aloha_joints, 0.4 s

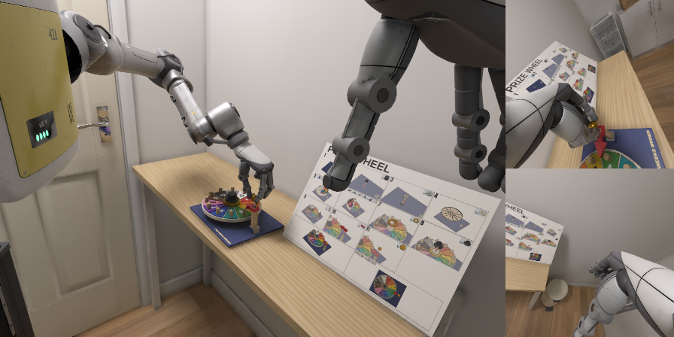R joints 45 83 -12 118 -101 91 -138, 514 -333 438, 0 0 -100, 100 0 0, 104, tips 9 -10 133, 25 112 135, 7 113 135, -11 113 131. L joints 40 75 -75 132 25 -41 54, 507 229 126, 3 -2 -100, -80 60 -4, 11, tips 16 -35 134, 26 -62 136, 6 -61 135, -11 -47 60. Torso joints 824. Base. Camera 359 -525 519, 17 91 -38, 99 -16 5
[0.702, 1.309, -1.311, 2.300, 0.434, -0.708, 0.941, 0.10, 0.016, -0.035, 0.134, 0.026, -0.062, 0.136, 0.006, -0.061, 0.135, -0.011, -0.047, 0.060, 0.793, 1.449, -0.209, 2.062, -1.770, 1.581, -2.407, 1.00, 0.009, -0.010, 0.133, 0.025, 0.112, 0.135, 0.007, 0.113, 0.135, -0.011, 0.113, 0.131, 0.824, 0.000, 0.000, 0.000]

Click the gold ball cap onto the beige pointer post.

[0.683, 1.288, -1.311, 2.274, 0.415, -0.700, 0.938, 0.00, 0.016, -0.056, 0.128, 0.023, -0.050, 0.131, 0.006, -0.052, 0.131, -0.011, -0.047, 0.060, 0.793, 1.449, -0.209, 2.062, -1.770, 1.580, -2.407, 1.00, 0.009, -0.010, 0.133, 0.025, 0.112, 0.135, 0.007, 0.113, 0.135, -0.011, 0.113, 0.131, 0.824, 0.000, 0.000, 0.000]
